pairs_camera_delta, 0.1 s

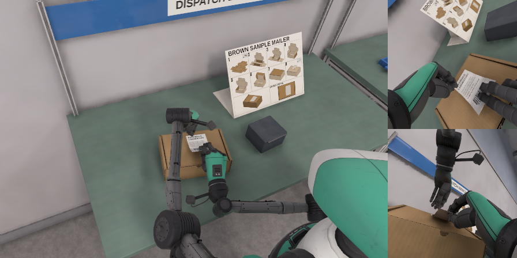R 32 77 1067, -29 -39 87, 13 -92 -37, 0, tips 15 43 122, 23 53 124, 7 55 126, -10 43 56, -22 42 51. L -12 16 1106, -6 65 76, -29 71 -64, 0, tips 11 -50 120, 21 -46 122, 3 -58 126, -13 -57 122, -28 -59 109. Base. Camera 1834, 7 -67 -74

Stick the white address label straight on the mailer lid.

R: position x=+0 y=+0 z=+0 rotation rx=+0.0 ry=-0.1 rz=+0.0 thumb thumb_x=+1 thumb_y=+11 thumb_z=-4 index index_x=-1 index_y=-7 index_z=-3 middle middle_x=+0 middle_y=-4 middle_z=-2 ring ring_x=+0 ring_y=+0 ring_z=+0 little little_x=+0 little_y=+0 little_z=+0 | L: position x=+20 y=+1 z=+10 rotation rx=-3.4 ry=-4.1 rz=-2.7 grip=+9 thumb thumb_x=+4 thumb_y=+15 thumb_z=+4 index index_x=+0 index_y=-13 index_z=+3 middle middle_x=+1 middle_y=-2 middle_z=-1 ring ring_x=+0 ring_y=-2 ring_z=+0 little little_x=+0 little_y=-2 little_z=+0 | base forward=+0 left=+0 turn_left=+0.0
